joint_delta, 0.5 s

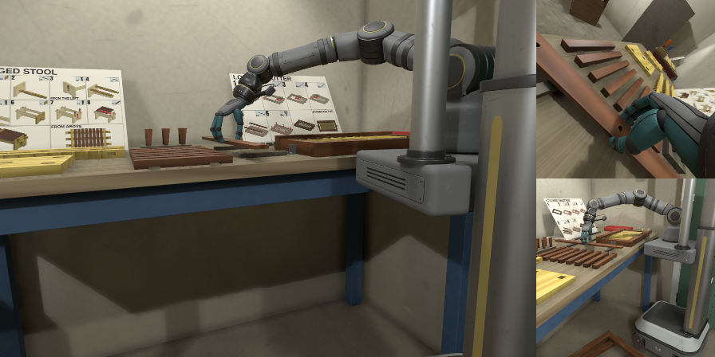R joints -16 64 61 66 -24 51 -52, 367 472 842, 0 0 -100, -33 95 0, 32, tips 13 17 104, 18 61 105, 4 61 106. Torso joints 455. Base. Camera -605 500 893, 98 -13 -17, -14 -99 -2

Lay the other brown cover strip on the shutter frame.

R499481508486509527506485t500511498i500493499m500495499
